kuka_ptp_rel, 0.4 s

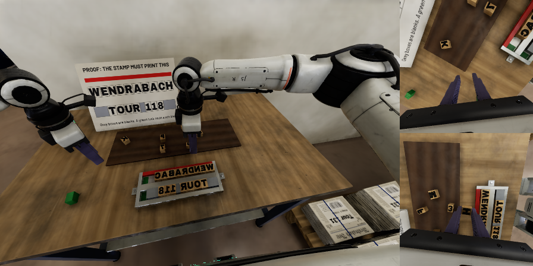R joints 99 15 -97 90 -82 86 -13, 454 -24 83, 0 -1 -100, -100 6 0, 29. L joints 103 62 -102 108 91 -86 -3, 453 313 82, 7 4 -100, -75 -66 -8, 37. Torso joints 356. Base. Camera 150 -10 466, 69 -9 -72, -12 -99 0

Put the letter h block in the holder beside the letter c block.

R: PTP_REL {A1 -0.73, A2 -12.28, A3 1.00, A4 -3.57, A5 -0.22, A6 -0.56, A7 5.69}
R: GRIP(23.1)
L: PTP_REL {A1 -2.91, A2 0.66, A3 1.66, A4 -19.45, A5 -1.57, A6 2.12, A7 -2.65}
